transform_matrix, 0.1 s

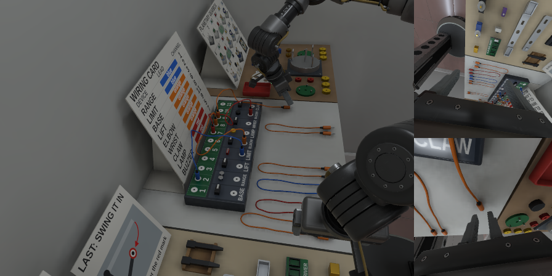R 469 -333 41, -43 -16 -89, 37 -93 0, 21. L 380 392 244, 0 -42 -91, 100 0 0, 100. Base. Camera 469 762 739, 23 -75 -63, -97 -23 -8
right matrix: 0.826 0.368 -0.427 0.469 0.329 -0.930 -0.165 -0.333 -0.458 -0.004 -0.889 0.041; gripper: 0.021
left matrix: -0.002 1.000 0.001 0.380 0.907 0.002 -0.422 0.392 -0.422 0.000 -0.907 0.244; gripper: 0.100
base: 0.000 0.000 0.000

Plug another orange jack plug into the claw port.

right matrix: 0.784 0.418 -0.458 0.476 0.364 -0.908 -0.207 -0.330 -0.502 -0.004 -0.865 0.030
left matrix: -0.002 1.000 0.000 0.379 0.906 0.002 -0.422 0.392 -0.422 0.000 -0.906 0.244
